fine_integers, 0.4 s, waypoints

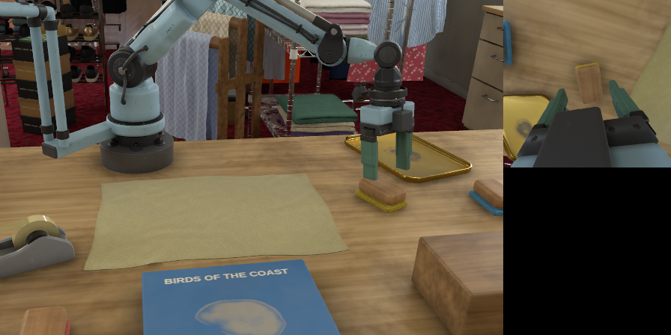R 509 150 71, 16 -7 -98, -36 -93 0, 81. Camera 808 -797 495, -49 77 -41, 83 55 4
50938,14951,7052,30418,-5739,2678,8069

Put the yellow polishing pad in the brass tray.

50825,14856,5994,30404,-5742,2684,8798
